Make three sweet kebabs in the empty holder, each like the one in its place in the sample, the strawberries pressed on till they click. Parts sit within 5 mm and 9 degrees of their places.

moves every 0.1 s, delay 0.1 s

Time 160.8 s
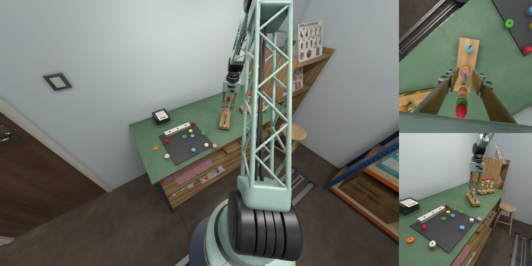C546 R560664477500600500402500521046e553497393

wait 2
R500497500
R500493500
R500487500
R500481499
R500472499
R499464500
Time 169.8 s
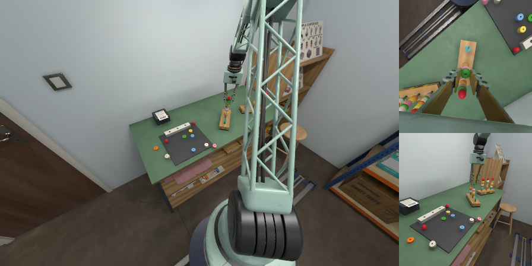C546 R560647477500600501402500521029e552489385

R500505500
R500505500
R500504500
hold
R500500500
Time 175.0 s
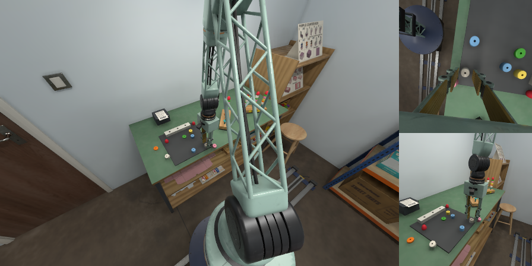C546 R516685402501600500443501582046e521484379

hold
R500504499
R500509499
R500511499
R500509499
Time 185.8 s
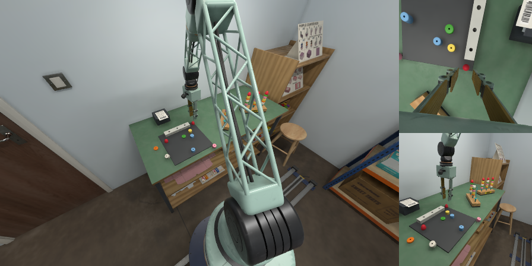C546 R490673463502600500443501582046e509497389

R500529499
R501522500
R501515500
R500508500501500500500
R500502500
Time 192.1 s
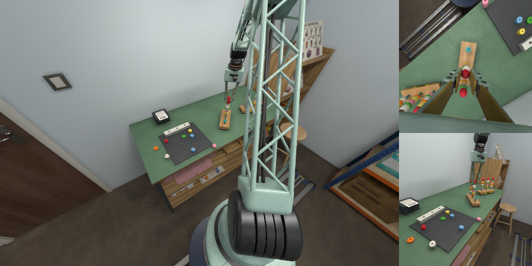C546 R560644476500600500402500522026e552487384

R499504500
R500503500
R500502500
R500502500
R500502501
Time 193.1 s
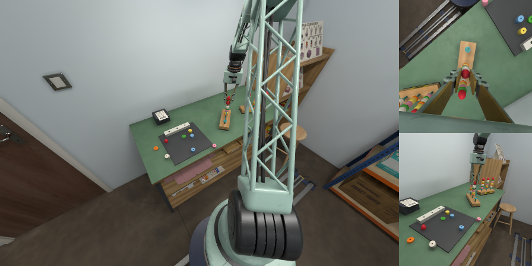C546 R560647476500600500402500522026e552488385

R500502500
R500502500
R499502500
R499502501
R500502501
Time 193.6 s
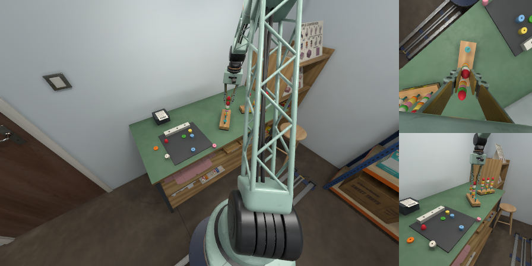C546 R560648476500600500402500522026e552489385

R500502500
R500502500
R500502500
R500503500
R500500500
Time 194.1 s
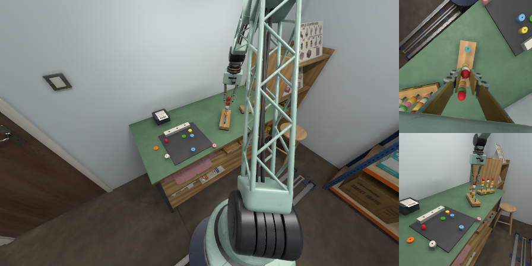C546 R559649477500600500402500522026e552489386

hold
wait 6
R499499500
R500498499
R500497499
R500497499
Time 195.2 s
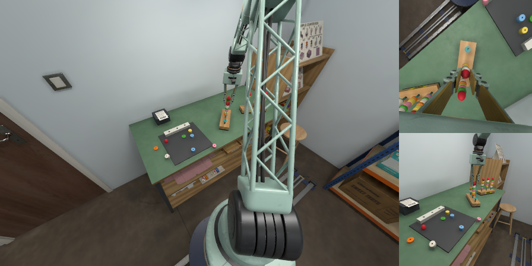C546 R559648476501600500402501522026e552489386

R500497499
hold
hold
hold
hold
hold
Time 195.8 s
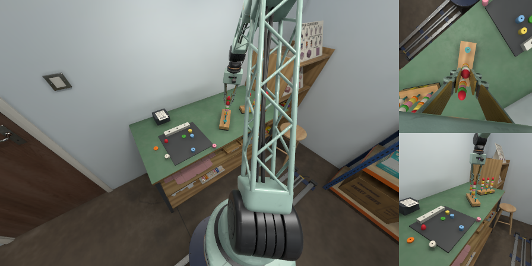C546 R560647476501600500402501522026e552488385

R500501500
R500502501
R500503501
R500503500
hold
R500500500500500500519
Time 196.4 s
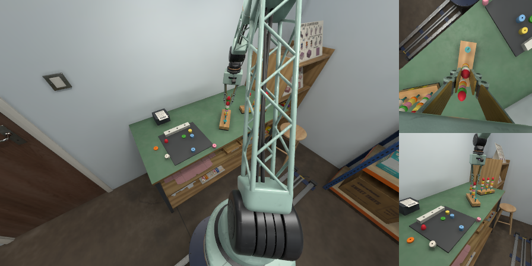C546 R560649476501600500402501522026e552489386

hold
hold
hold
hold
hold
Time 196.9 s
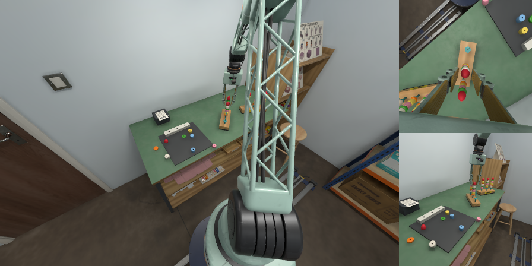C546 R560649476501600500402501522046e552489386

hold
hold
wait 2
R499497500
R499493499
R500487499
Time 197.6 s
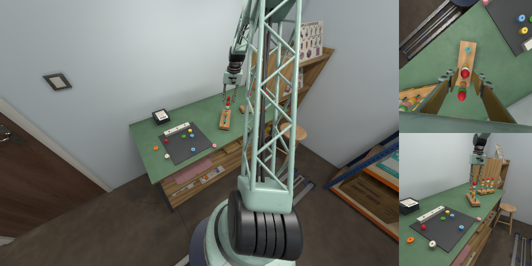C546 R559648476501600500402501522046e552489385

R500482500
R501474500
R500468497
R496467486
R490472474
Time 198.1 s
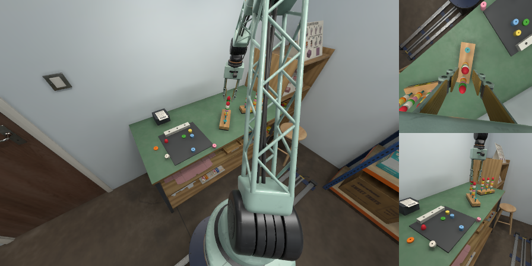C546 R559637476501600501402501522046e551483380

R485485464
R482498460499499500500
R482507458499497501500
R482511457499494501500
R482516458498491500500
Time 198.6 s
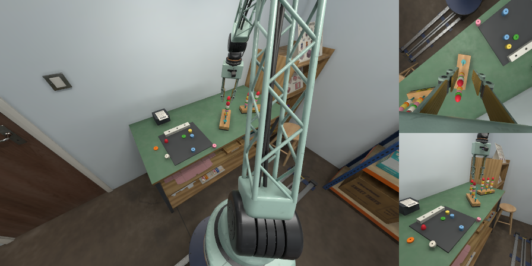C546 R552630457501600502402500520046e547471365

R482520459498489500500
R484522462498488500500
R486523464498488501500
R485525465498488501500
R485526464499488501500
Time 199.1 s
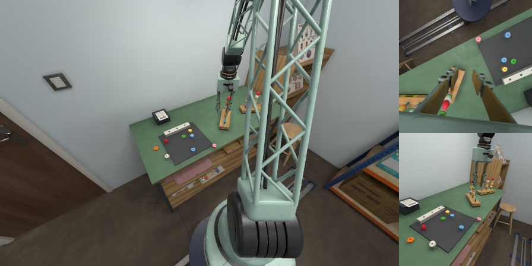C546 R543641436501600502400501499046e542466359

R485525462499488500500
R487525463499488500500
R486525464499488501500
R486525466499488501500
R487529470499488500500
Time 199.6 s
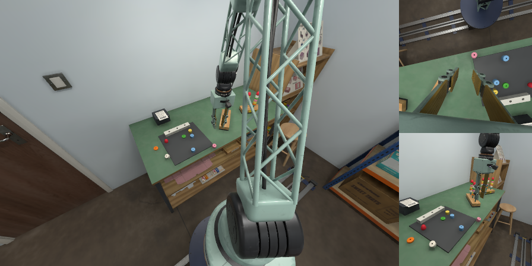C546 R535655416500600502403501476046e538467359

R488534473498489500500
R492539481498493501500
R497541489499497501500
R499536494
R499529497
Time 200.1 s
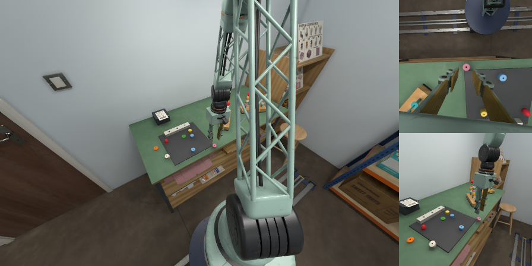C546 R530675403500600501408501461046e533476372

R500521498
R500516500
R500509500
hold
hold
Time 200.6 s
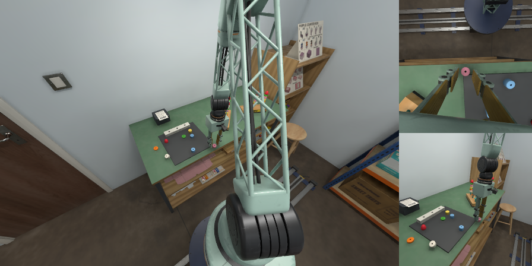C546 R530686403500600500408500461046e532485382

hold
hold
R500503499
R501507498
R501508499
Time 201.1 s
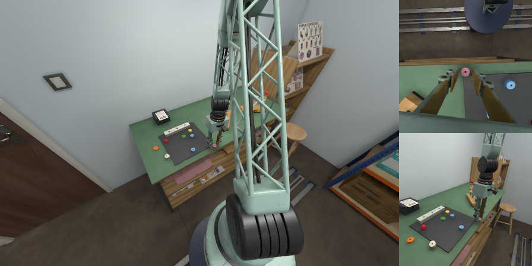C546 R530687402500600500408500461046e532485382

R501507499
R500504500
R500503500
hold
R500500500500500500476
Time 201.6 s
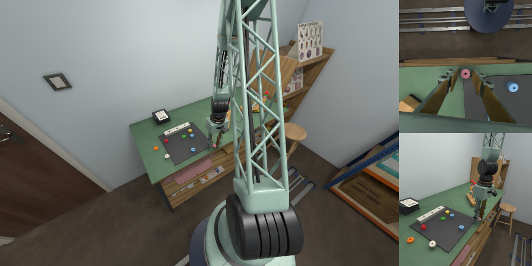C546 R530690402500600500408500461046e532488385

R500500500
hold
hold
hold
hold
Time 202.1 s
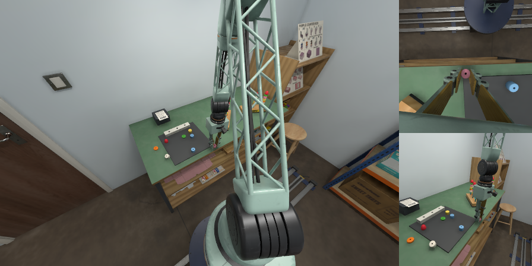C546 R530690402500600500408500461026e532488385

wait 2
R500497500
R500494499
R500491499
R500488500
R500485501
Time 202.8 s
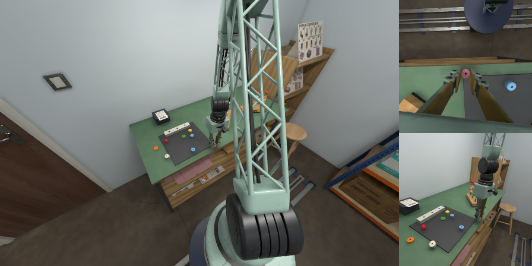C546 R530687402500600501408500461026e532486383

R501482501
R502475502
R503468503500501500500
R505463509497505500500
R508461516495509500500
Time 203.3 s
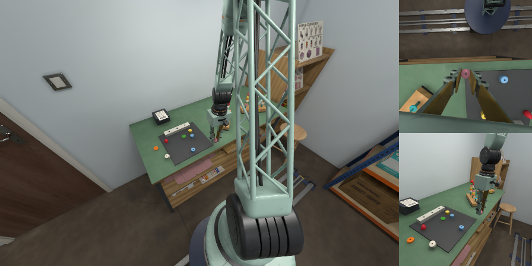C546 R531673403500600501407500463026e534476372

R511464524493511499500
R512468529492513499500
R513471533492514499500
R514471534493514499500
R514471533494513499500
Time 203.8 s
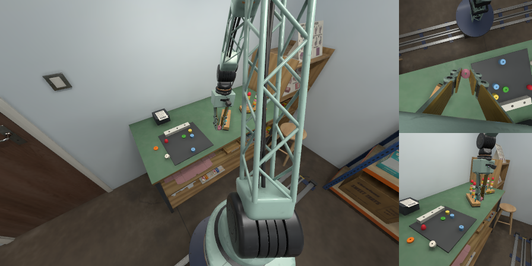C546 R537654417499599488401497485026e539470364

R515472534494513499500
R516474535493514499500
R516478537493514499500
R518484539493514499500
R519489540494513499500
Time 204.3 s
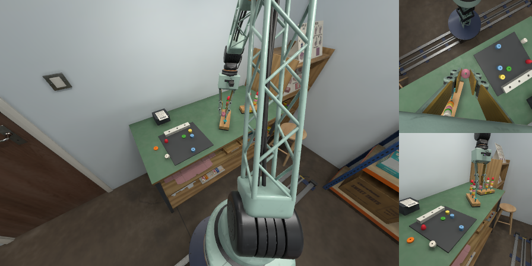C546 R546639436496597476401499511026e545474370

R519496540496508499500
R519501539
R516507533
R512511525
R507514515
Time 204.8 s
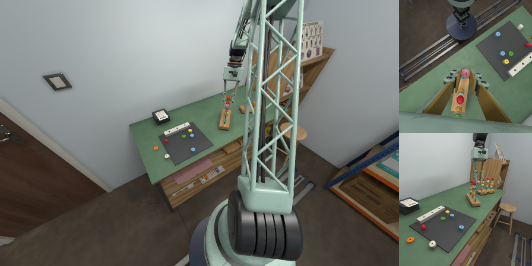C546 R555638455494595470402500521026e552487384

R503514507
R501509502
R500503500501501500500
R500500500
hold
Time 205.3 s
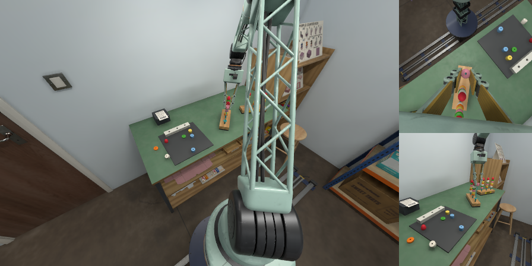C546 R556643458494596472402500521025e553491388

hold
R500501500
R500503500
R500504501
R500504501
R500504500
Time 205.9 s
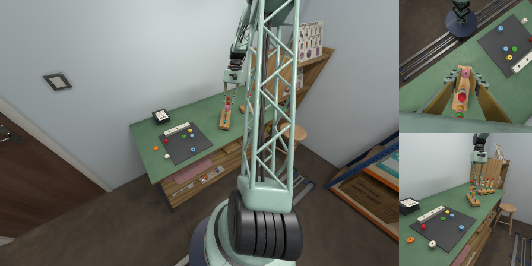C546 R556644458494596472402500521025e553492388

R500505500
R500504500
R500504501
R500504501
R500505501
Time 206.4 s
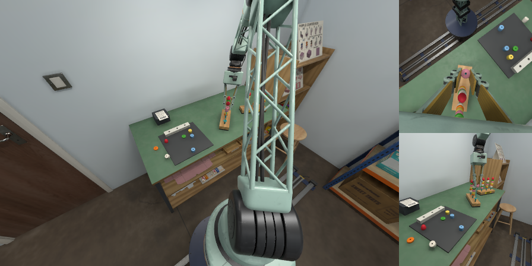C546 R556646458494596472402500521025e553493389

R500505500
R500505500
R500504500
hold
hold
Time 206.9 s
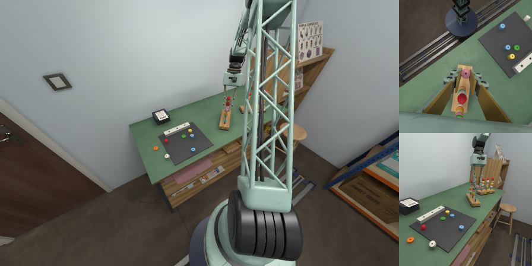C546 R556649458494596472402500521025e553494390

hold
R500504500
R500509500
R500516500
R499520500
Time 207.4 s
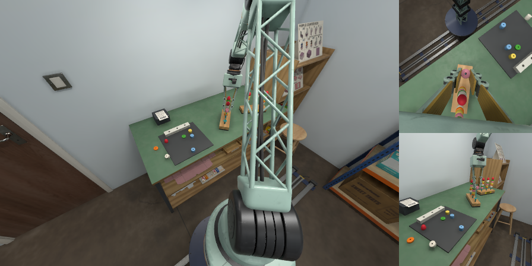C546 R556651458494596472402500521025e553495391

R499524500
R500526500
R500526500
R500525500
R500522499
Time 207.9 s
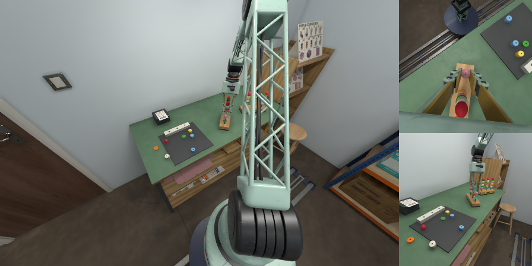C546 R556665458494595471402500521025e554502397

R501518499
R501513499
R500510500
hold
R500501501500500500520
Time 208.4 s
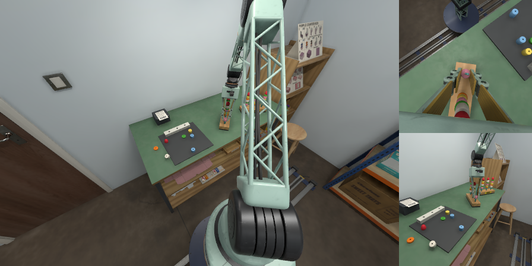C546 R556673458494596472402500521025e554507400

R500500500
hold
hold
hold
hold
R500496500
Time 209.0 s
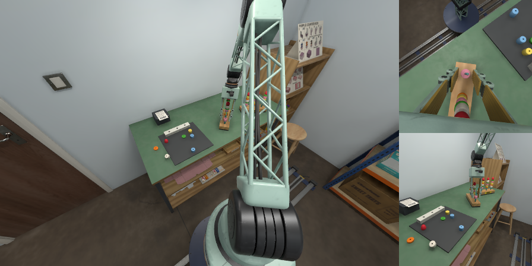C546 R556673458494596471402500521046e554507401

R500492501
R500487501
R500483500
R500474499
R500465499
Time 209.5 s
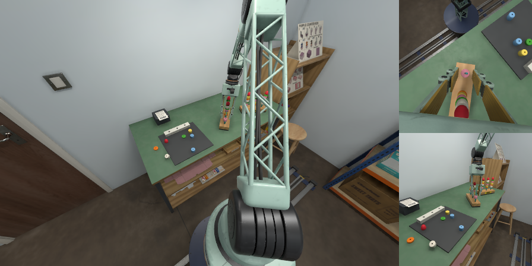C546 R556666458494596472402500521046e554504398

R501457499
R501453498
R499452498
R493455497
R479467492
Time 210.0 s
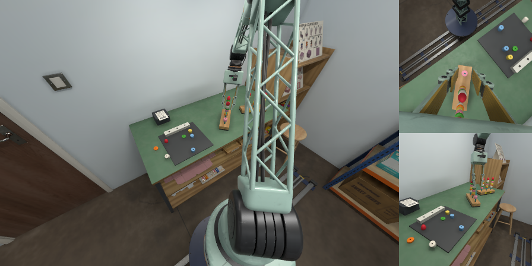C546 R556642457494596473402500522046e553491388

R466481487499500499500
R458493485501504498500
R455501484502508498500
R456507484503510499500
R456512485504511499500
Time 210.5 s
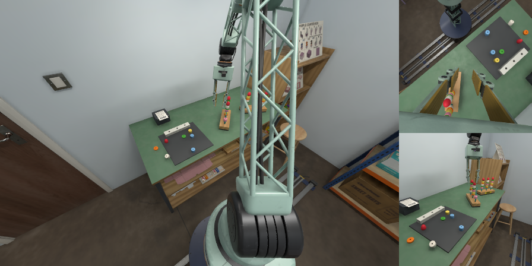C546 R536636450495597476404502529046e542482378

R457514485504511499500
R458517484504511498500
R458520484504511498500
R457520483505511499500
R458519484505511499500
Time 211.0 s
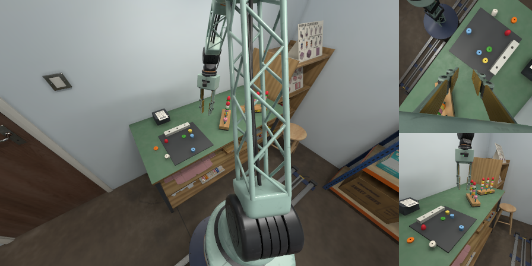C546 R513645441496599485413504548046e529478373

R459519485505511499500
R459519486505511499500
R460518485505511499500
R459519484505511499500
R459521484504511499500
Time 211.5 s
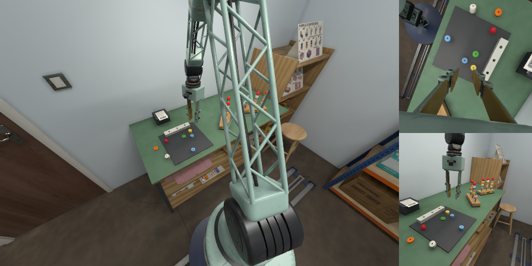C546 R490655433499600495425503566046e514477369

R462525484504510499500
R467530486503508499500
R477537489502504500500
R486539494
R495536497
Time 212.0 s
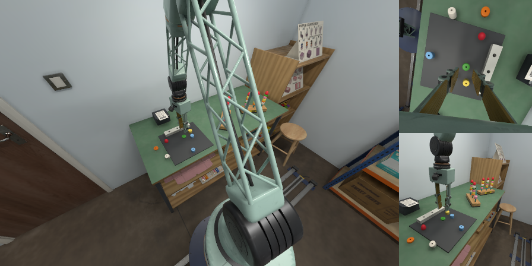C546 R473672426502600500435501576046e497484371

R499531499
R501524500
R501517500
R500508500
hold
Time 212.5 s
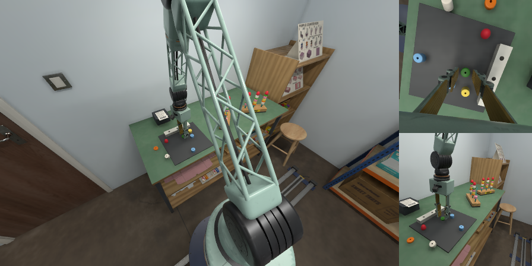C546 R473686425501600500434501576046e493494380

hold
hold
hold
R501503500
R502507501
R502508501
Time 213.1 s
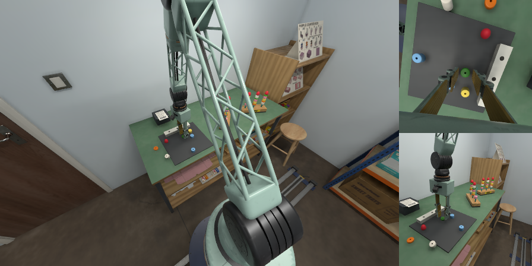C546 R473686425500600500434500576046e493494380

R501506501
R500503500
R500503500
hold
hold
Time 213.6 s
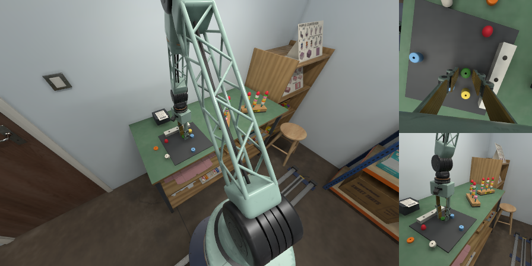C546 R473689426500600500434500576046e492496382

hold
R499500500500500500480
hold
R500500500
hold
hold
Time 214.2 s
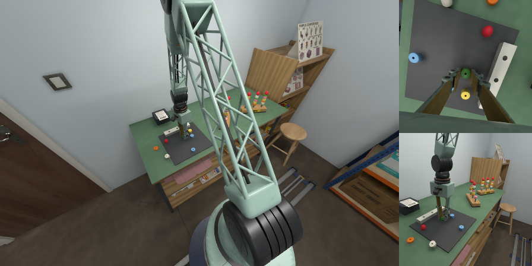C546 R473689426500600500434500576029e492497382

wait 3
R500497500
R500494500
R499490500
R499487500
R500484500
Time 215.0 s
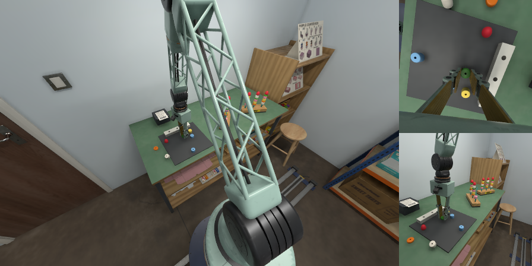C546 R473687425500600500434500576029e493495381

R501482500
R502475500
R504467502
R514463505499498499500
R523464510499495499500
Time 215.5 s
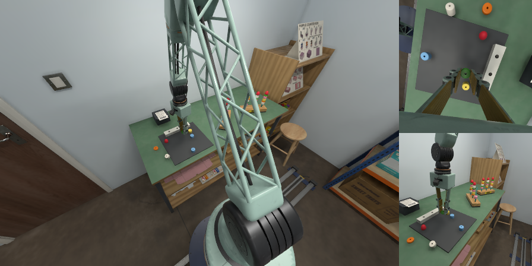C546 R474674426500600501434499576029e497486374

R533470513499492500500
R539476514499490500500
R541481515500488499500
R540482516500488499500
R540482516500488498500
